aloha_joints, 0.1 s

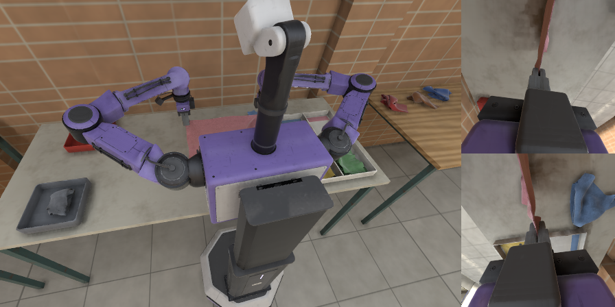R joints 110 52 77 121 -45 -105 12, 416 -157 1009, 0 0 -100, 100 -3 0, 6. L joints 117 57 75 119 -39 -109 4, 426 195 1043, 0 0 -100, -100 3 0, 2. Torso joints 755. Base. Camera -306 190 1667, 63 -17 -76, -23 -97 3
[2.036, 0.992, 1.309, 2.082, -0.676, -1.903, 0.067, 0.02, 1.915, 0.899, 1.351, 2.112, -0.785, -1.826, 0.213, 0.07, 0.755, 0.000, 0.000, 0.000]

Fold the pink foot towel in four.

[1.992, 0.952, 1.306, 2.012, -0.728, -1.868, 0.019, 0.03, 1.877, 0.871, 1.343, 2.040, -0.829, -1.800, 0.158, 0.06, 0.755, 0.000, 0.000, 0.000]
